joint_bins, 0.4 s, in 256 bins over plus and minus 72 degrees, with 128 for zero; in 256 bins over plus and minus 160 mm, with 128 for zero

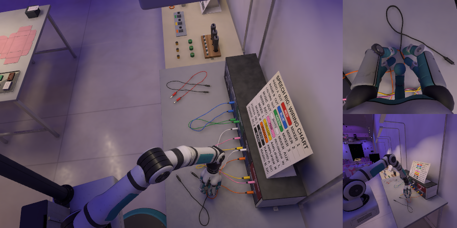R joints -19 64 79 -17 60 -59, 570 113 935, -26 -36 -90, -4 93 -36, 27, tips 0 -24 147, 23 -8 147, 11 15 146, 12 -17 93, -18 -6 147. Torso joints 876. Base. Camera 460 -197 2225, 2 54 -84, 96 -24 -13

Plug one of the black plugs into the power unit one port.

129 129 129 128 126 129 42 128 128 128 128 128 128 128 128 128 128 128 128 128 128 128 128 128 128 128
